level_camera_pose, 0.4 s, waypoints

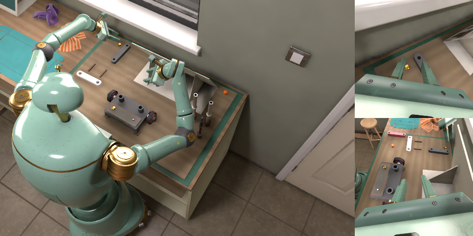R -134 1218 898, -63 70 34, 28 -21 94, 38. L -336 1355 1271, 69 70 19, 30 -3 -95, 40. Base. Camera 2248, 0 88 48, 100 0 0
R466804475437570534528479594038 L416839568569570519530497405040 B500500500

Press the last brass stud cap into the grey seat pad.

R467804475 L416843571573564524532500405040
